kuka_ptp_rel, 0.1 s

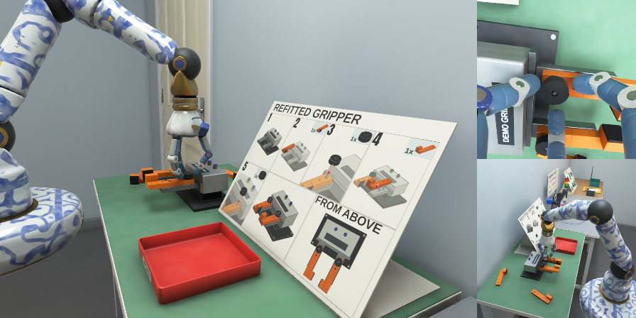R joints -32 27 -58 108 27 60 166, 464 -105 944, -1 0 -100, -92 40 0, 36, tips 0 -26 147, 23 13 147, -23 13 147. Torso joints 482. Base. Camera 212 -821 1165, 47 85 -24, 88 -48 2

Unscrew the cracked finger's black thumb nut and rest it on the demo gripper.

GRIP(36.6)
